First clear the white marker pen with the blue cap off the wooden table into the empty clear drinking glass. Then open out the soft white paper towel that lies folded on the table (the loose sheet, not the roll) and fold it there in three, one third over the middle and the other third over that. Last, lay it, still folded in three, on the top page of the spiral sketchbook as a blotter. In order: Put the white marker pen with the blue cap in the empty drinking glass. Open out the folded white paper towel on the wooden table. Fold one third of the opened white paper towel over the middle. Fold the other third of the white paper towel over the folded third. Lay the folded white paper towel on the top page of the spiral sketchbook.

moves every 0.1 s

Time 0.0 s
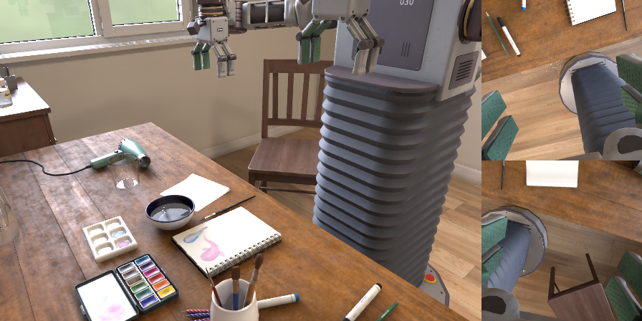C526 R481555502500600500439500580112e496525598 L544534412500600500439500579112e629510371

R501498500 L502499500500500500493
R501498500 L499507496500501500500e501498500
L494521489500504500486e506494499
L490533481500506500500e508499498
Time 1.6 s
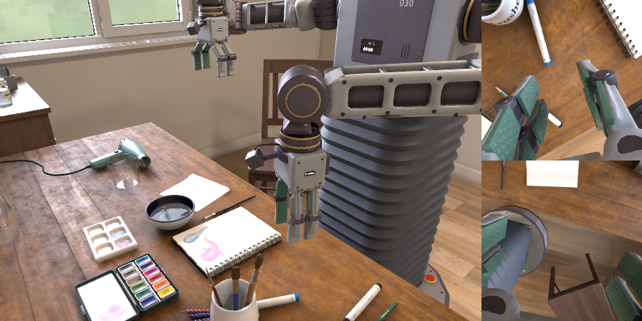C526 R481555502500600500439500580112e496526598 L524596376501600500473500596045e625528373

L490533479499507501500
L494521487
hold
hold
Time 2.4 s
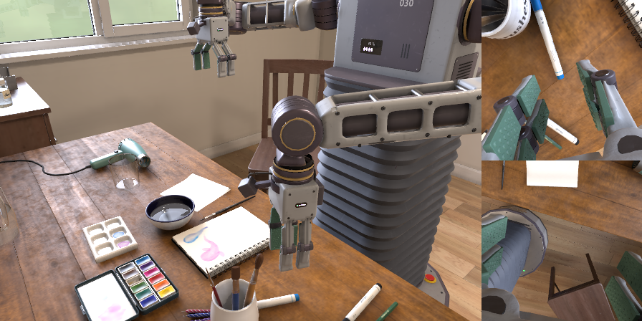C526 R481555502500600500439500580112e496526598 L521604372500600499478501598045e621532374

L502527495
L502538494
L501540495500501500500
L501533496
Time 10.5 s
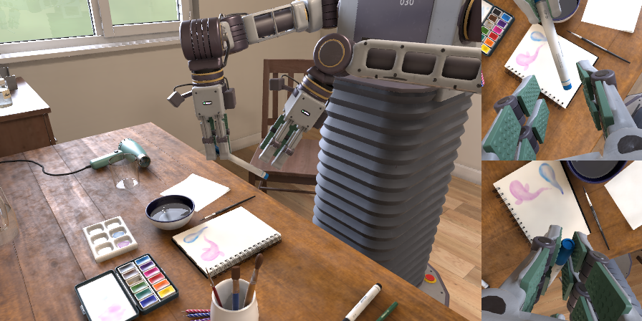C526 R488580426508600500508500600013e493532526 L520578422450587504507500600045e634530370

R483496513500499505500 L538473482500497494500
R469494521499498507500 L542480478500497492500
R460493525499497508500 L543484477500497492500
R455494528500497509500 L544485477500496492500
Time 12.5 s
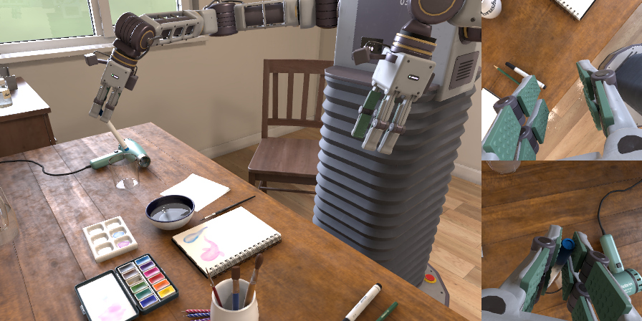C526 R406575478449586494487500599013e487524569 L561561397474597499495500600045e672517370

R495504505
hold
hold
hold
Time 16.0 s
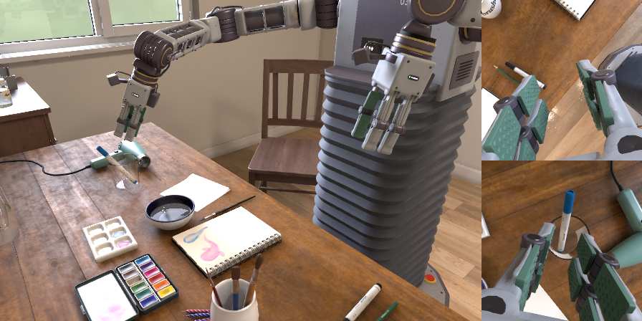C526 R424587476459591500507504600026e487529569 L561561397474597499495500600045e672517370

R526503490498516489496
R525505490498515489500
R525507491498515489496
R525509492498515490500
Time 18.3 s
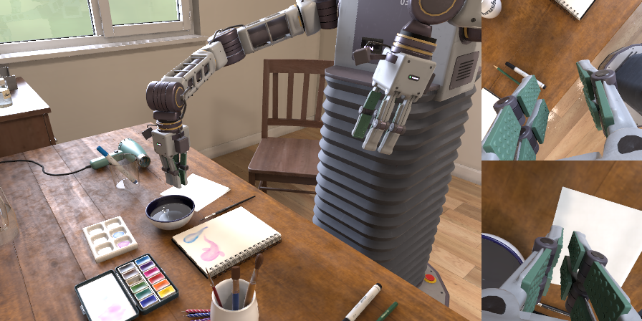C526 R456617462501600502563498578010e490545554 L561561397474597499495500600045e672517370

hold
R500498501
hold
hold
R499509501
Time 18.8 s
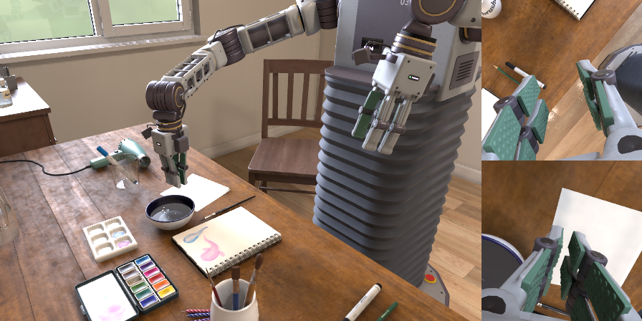C526 R455617462501600502563498578010e490545554 L561561397474597499495500600045e672517370

R497520501
R497526502
R497522501
R498513502
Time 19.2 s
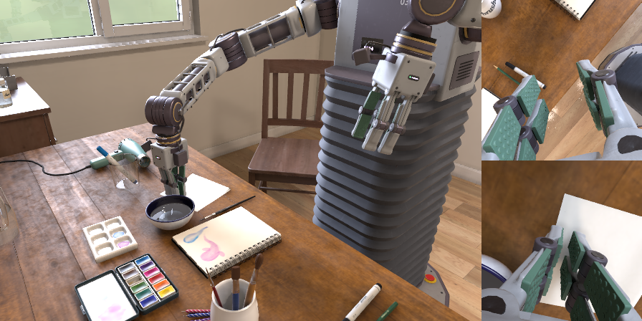C526 R454627462502600502563497578010e492548552 L561561397474597499495500600045e672517370

hold
hold
hold
R501501501
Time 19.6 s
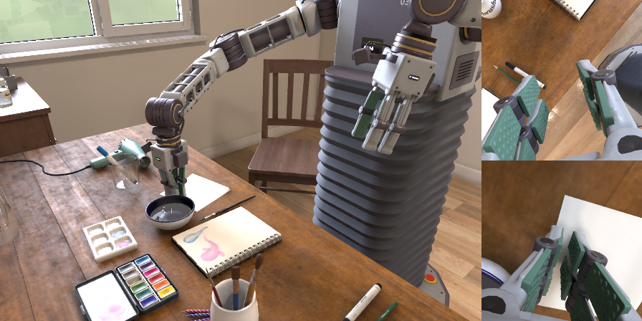C526 R454628462501600502563498578010e492548552 L561561397474597499495500600045e672517370

R500504500
R500504500
hold
hold
hold
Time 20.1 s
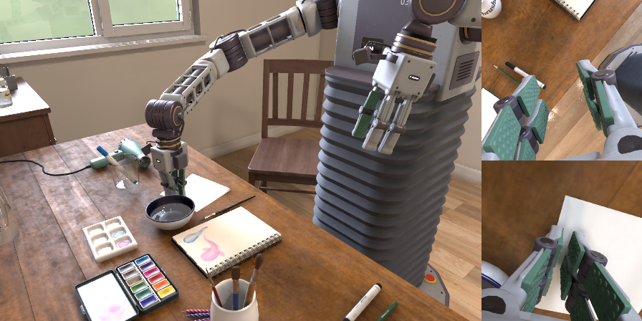C526 R454629462501600502563498578010e492549551 L561561397474597499495500600045e672517370

R501500502500500500504
R502500503500500500508
R502501504
R503501504500500500506
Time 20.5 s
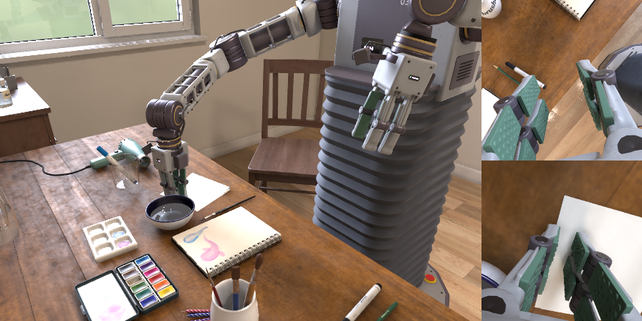C526 R454629463501600502563498578019e492549552 L561561397474597499495500600045e672517370

R503501504
R503501504499500500508
R503501505
R503501506500500500508
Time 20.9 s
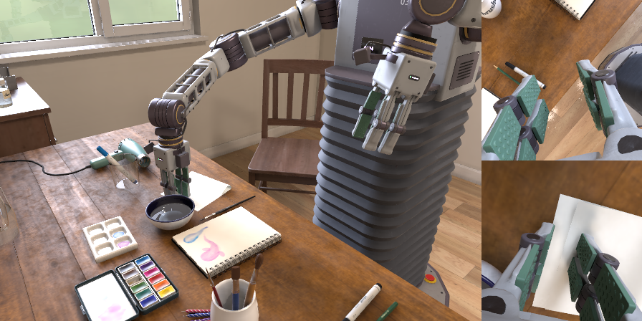C526 R455629464501600501563499578031e492549554 L561561397474597499495500600045e672517370

R504501506
R504501506500500500509
R504501505
R503502505500500500508
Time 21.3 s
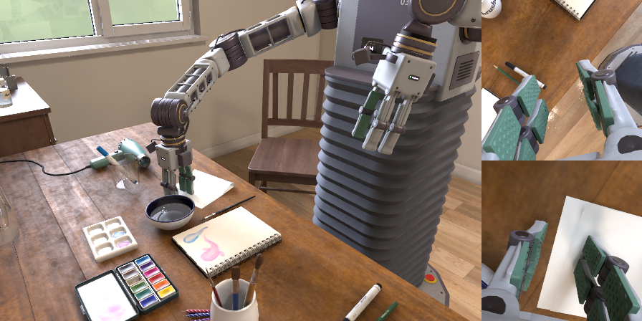C526 R456629465501600501563498578046e492549556 L561561397474597499495500600045e672517370

R503501505
R502500505
R501496503
R499492500500500500486
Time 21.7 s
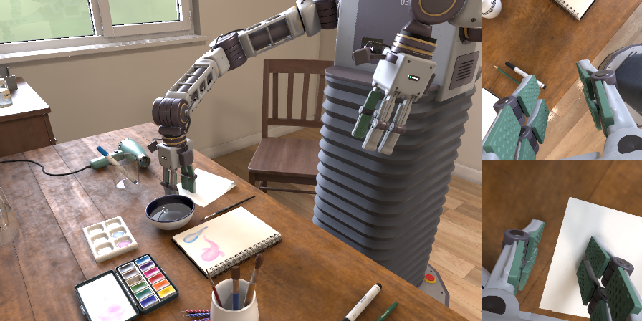C526 R457628466501600502563498578050e492549557 L561561397474597499495500600045e672517370

R497491497
R496494495500500500470
R496497494
R496498493499500501500
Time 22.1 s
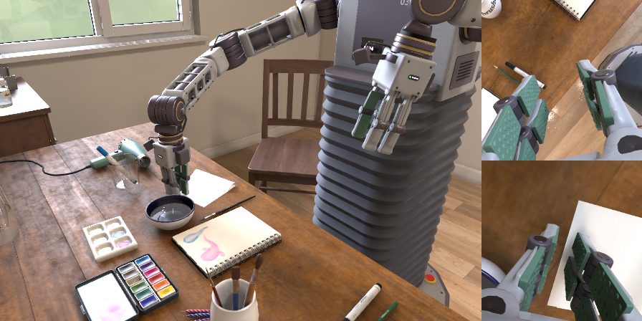C526 R455627464501600502563498578019e492548555 L561561397474597499495500600045e672517370

hold
R500499500499500501500
hold
hold
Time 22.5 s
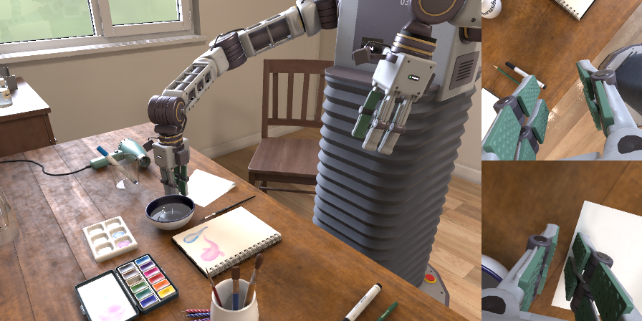C526 R454627463500600501563500578019e492548554 L561561397474597499495500600045e672517370

R509499503500499500495
R517499504501499499491
R520500505501499499500
R517500505501499499500
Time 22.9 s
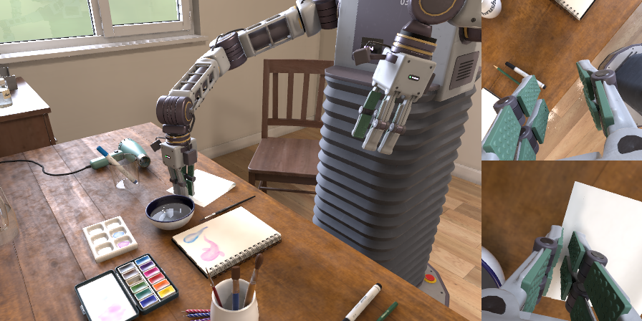C526 R460627464501600502562498579010e492548557 L561561397474597499495500600045e672517370

R510504505
R504506503
R501505502
hold
hold
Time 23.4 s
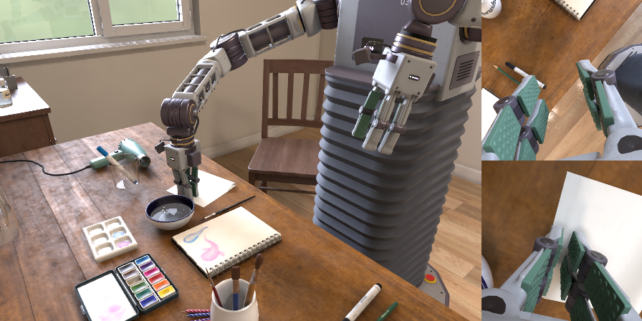C526 R462629465501600502561498579010e492549558 L561561397474597499495500600045e672517370

R501501501500500500504
R501502502500500500508
R502502503
R502502504500500500507
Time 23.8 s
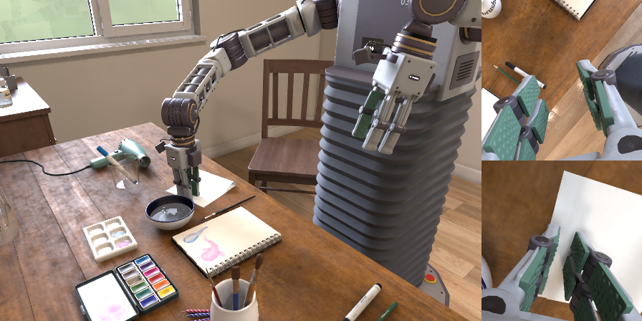C526 R462629465501600502561498579019e492549558 L561561397474597499495500600045e672517370

R503503505
R503503505500501500508
R503503505
R503503505500500500509
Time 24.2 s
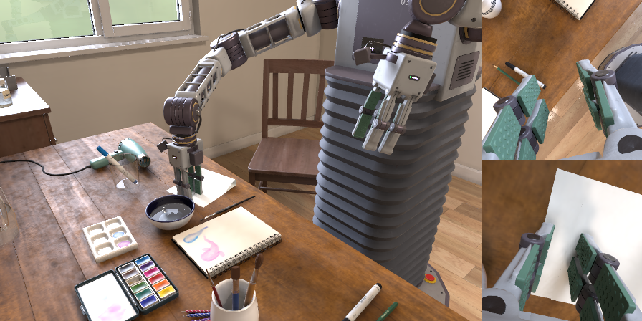C526 R463629466501600502562498579029e492549560 L561561397474597499495500600045e672517370

R504503506
R504503506500500500509
R504503506500500500500
R504501505
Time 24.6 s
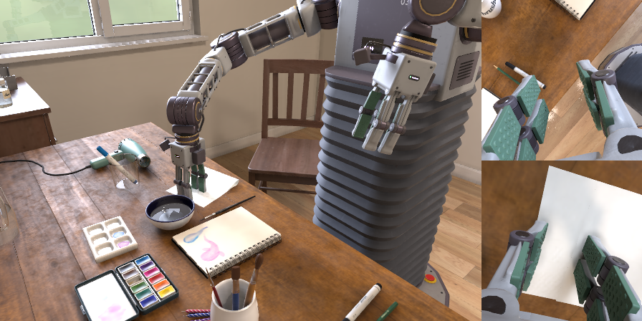C526 R465629468500600501562499579043e492549562 L561561397474597499495500600045e672517370

R502498503
R500494501501500499492
R498492499
R497493497500500500478
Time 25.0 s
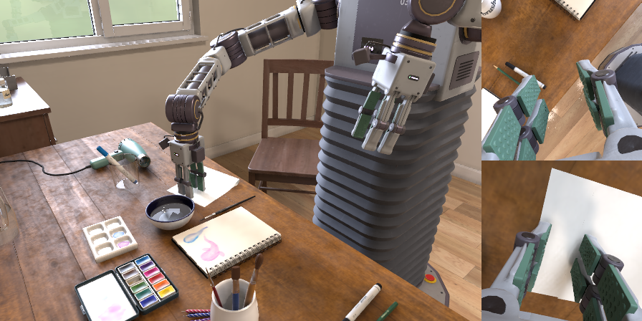C526 R464627468501600502561498579033e492548562 L561561397474597499495500600045e672517370

R496497496
R496498495499500501500
R497499496
R499499499499500501500
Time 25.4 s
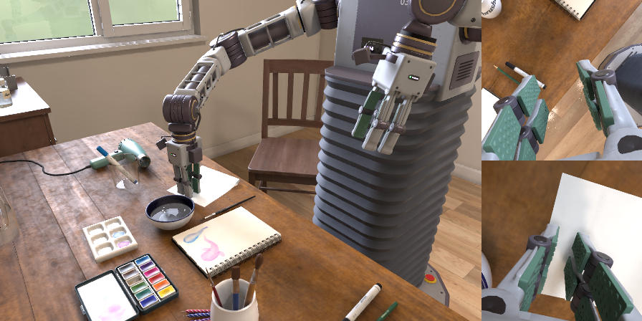C526 R463627466500600501562499579019e492548560 L561561397474597499495500600045e672517370

hold
hold
R500502500
R500505499
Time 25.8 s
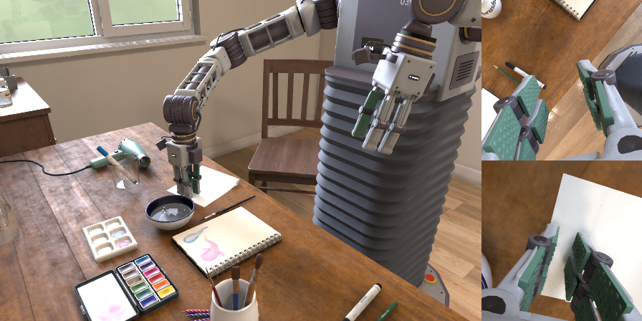C526 R462628466500600501562500579019e492549560 L561561397474597499495500600045e672517370

R501504499500499500500
hold
hold
R501499502500500500494
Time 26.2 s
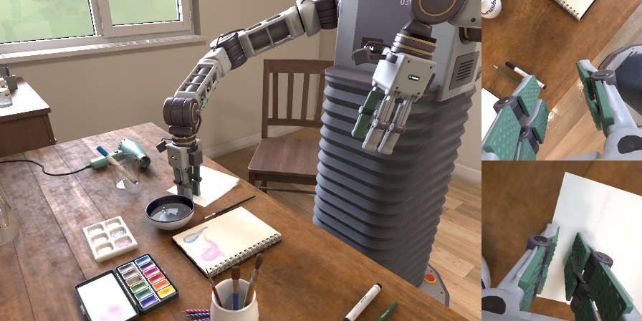C526 R463629466500600501561499579019e492549559 L561561397474597499495500600045e672517370

R502499502500500500490
R502499503
R503499503500500500497
R503499504
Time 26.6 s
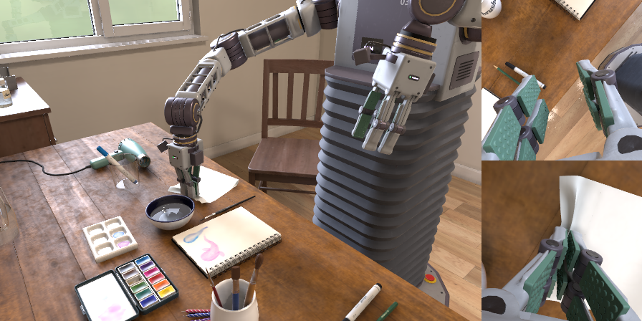C526 R463629466500600501561499579002e492549560 L561561397474597499495500600045e672517370

hold
R501498503500500500495
R502498502
hold
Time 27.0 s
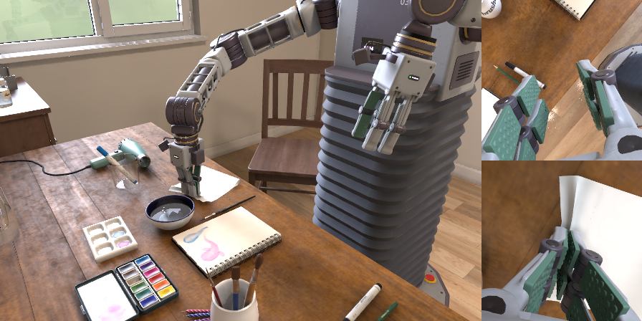C526 R464629467500600501561499579002e492549561 L561561397474597499495500600045e672517370

hold
hold
R501484502
R501469502
R501457502
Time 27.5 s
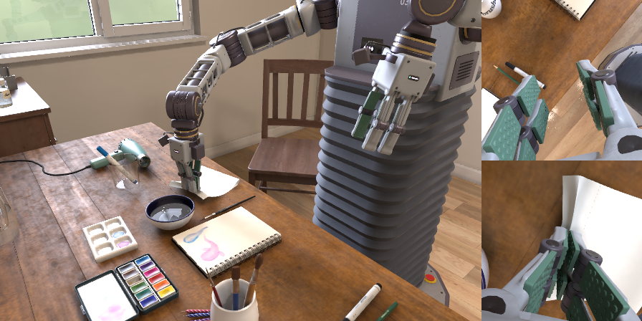C526 R464623467500600501561500579002e491547563 L561561397474597499495500600045e672517370

R503454503
R507449503500498500500
R510445503500495500500
R510442502500494499500
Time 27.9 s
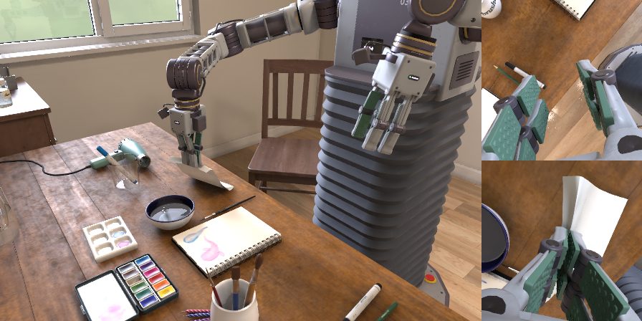C526 R466603468499600500558501581002e489540567 L561561397474597499495500600045e672517370

R508442502501494499500
R507444500501494499500
R508449498500493500500
R508456495500489500500
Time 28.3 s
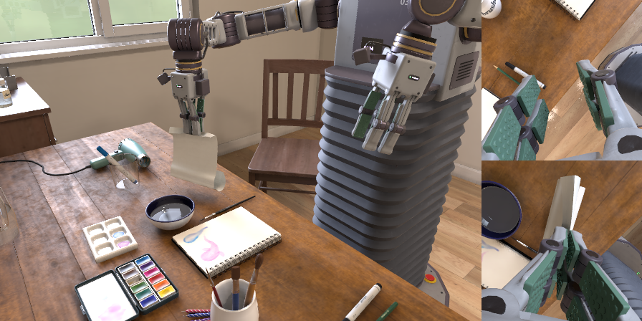C526 R469580468500600500551500586002e488533567 L561561397474597499495500600045e672517370

R509462492501485500500
R510466490501482500500
R511469489500481500500
R511472490500480500500
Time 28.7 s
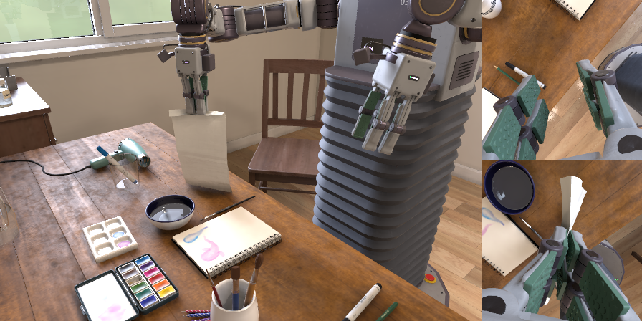C526 R473566464499600501529500596002e486528562 L561561397474597499495500600045e672517370

R511475490500480499500
R512479489500480499500
R512485488500481500500e499487485
R512492488500481500500e499484487
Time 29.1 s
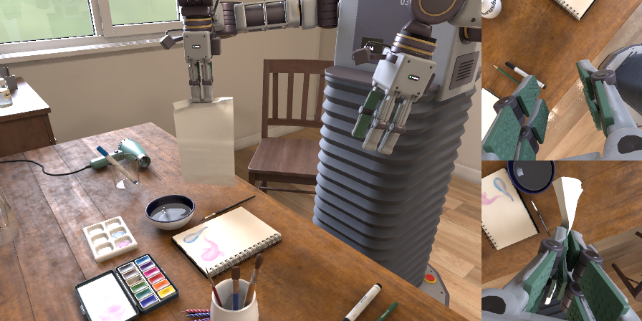C526 R478558459500600501500499600002e486523556 L561561397474597499495500600045e672517370

R513497489500481500500 Le498498499
R514501489499480500500
R514503489499480500500
R514508491500480500500
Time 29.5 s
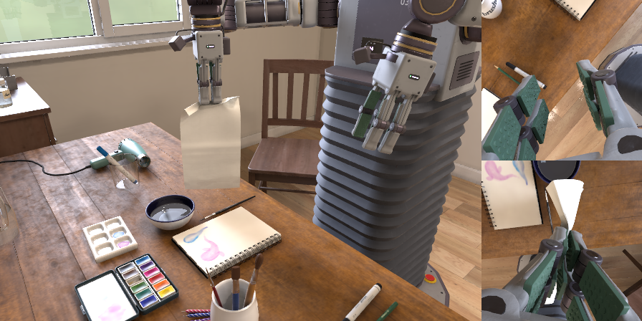C526 R483558453500600500472500596002e486520552 L561561397474597499495500600045e672517370

R512507493500482500500
R507504496499489500500
R503500500499496500500
hold
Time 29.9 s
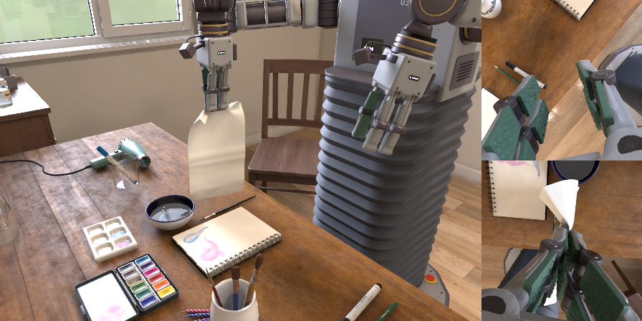C526 R486560451499600500456500590002e486521550 L561561397474597499495500600045e672517370

hold
R500499501
hold
hold
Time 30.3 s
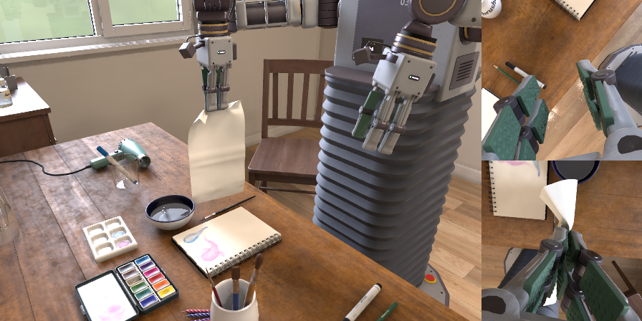C526 R486560451500600500456500590002e486521550 L561561397474597499495500600045e672517370

R500499501
hold
hold
hold
hold
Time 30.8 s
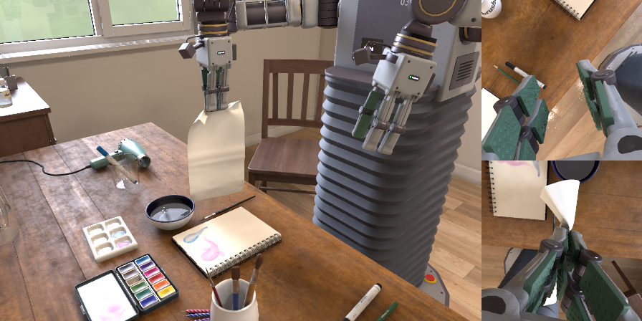C526 R486561451500600500456500590002e486521550 L561561397474597499495500600045e672517370

R500504505500497500500
R498510511500495500500
R490514523
R482513535
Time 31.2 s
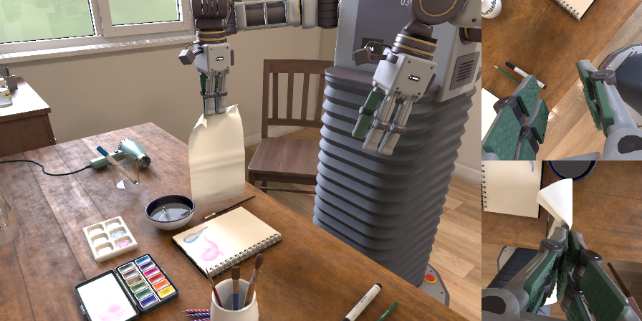C526 R484564455499600500452500588002e486523555 L561562397474597499495500600045e672517370

R476513544
R475513547
R475516548
R475520548
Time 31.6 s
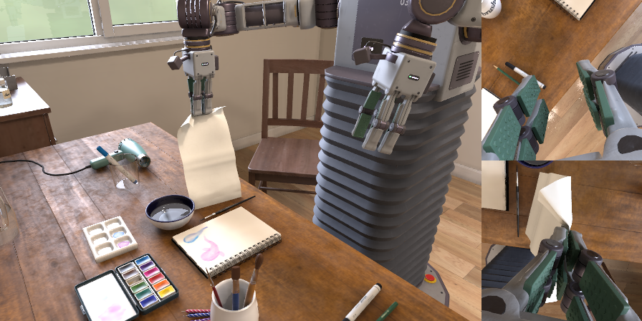C526 R473572476500600499452500588002e487525573 L561561397474597499495500600045e672517370

R476523546501500500500
R478525544
R478529542
R478533540
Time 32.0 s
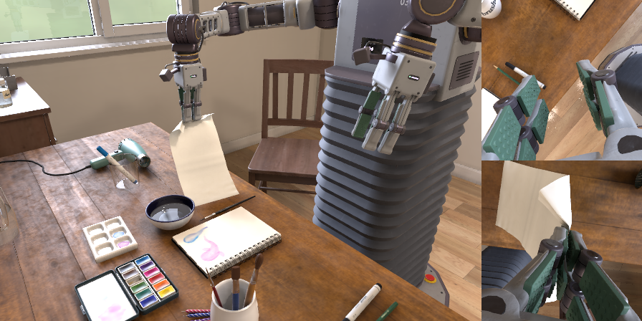C526 R463584494500600500452500588002e492527589 L561561397474597499495500600045e672517370

R478536539
R479536539
R480534535
R481533532
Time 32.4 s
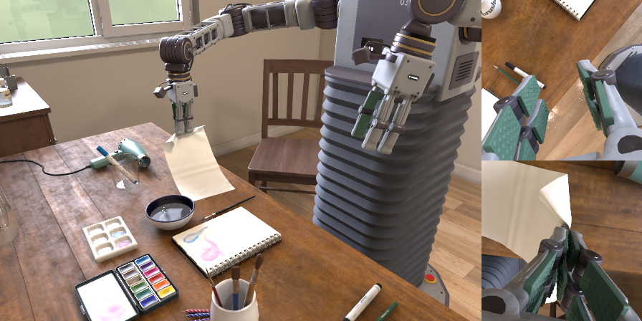C526 R454599510500600500452500588002e497528600 L561561398474597499495500600045e672517370

R482532530
R484531529
R485530529
R485528527
